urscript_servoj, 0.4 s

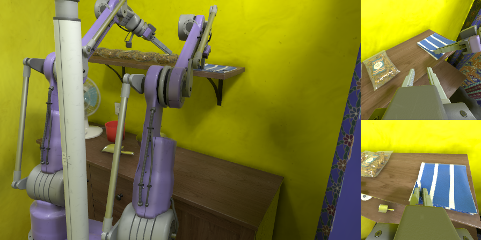R joints -19 18 62 4 36 10, 641 52 1329, 71 30 -64, 21 -95 -22, 9. L joints 16 13 53 48 58 -67, 586 190 1385, 64 -45 -62, -57 -82 0, 34. Torso joints 327. Camera -427 -512 1508, 80 50 -34, 53 -85 2
servoj([-0.3292, 0.3196, 1.0756, 0.0706, 0.6244, 0.1673]) # right
rq_move(227) # right
servoj([0.2853, 0.2351, 0.9319, 0.8414, 1.0055, -1.1776]) # left
rq_move(148) # left
set_torso([0.327])

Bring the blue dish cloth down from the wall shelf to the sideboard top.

servoj([-0.3112, 0.3271, 1.0641, 0.1100, 0.6317, 0.1220]) # right
rq_move(235) # right
servoj([0.1768, 0.1713, 0.9525, 0.6910, 0.8673, -0.9488]) # left
